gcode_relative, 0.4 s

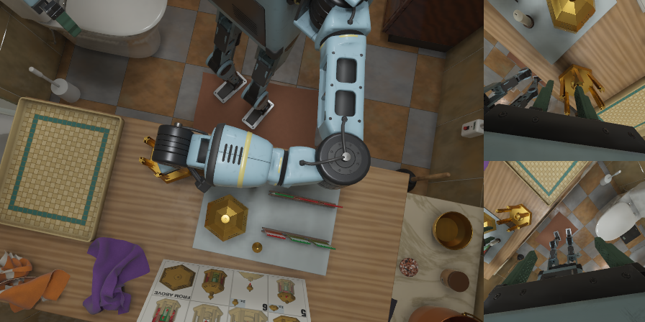R 414 -122 429, 0 0 -100, 0 -100 0, 110. L 447 222 192, 1 0 -100, 91 -41 1, 41. Base. Camera 431 386 1028, -9 -8 -99, -68 73 0

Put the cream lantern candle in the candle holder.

T2 G91 G1 X-47.9 Y96.1 Z-25.4 A-0.2 B0.1 C25.2 S40.7
